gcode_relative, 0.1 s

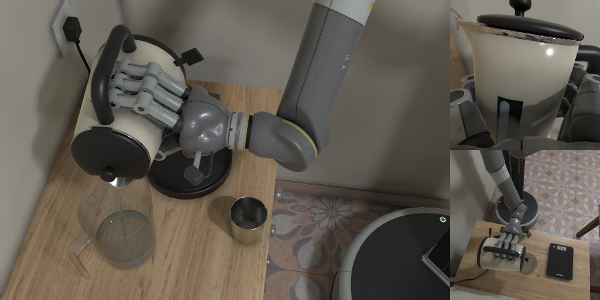R 640 -476 245, 70 -71 2, -3 0 100, 127, tips 0 -87 173, 30 62 178, 0 63 178, -30 64 179. Camera 817 41 886, -34 -46 -82, -80 60 0

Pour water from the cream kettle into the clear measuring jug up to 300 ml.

G91 G1 X0.0 Y0.0 Z0.0 A0.0 B0.0 C0.0 S112.3
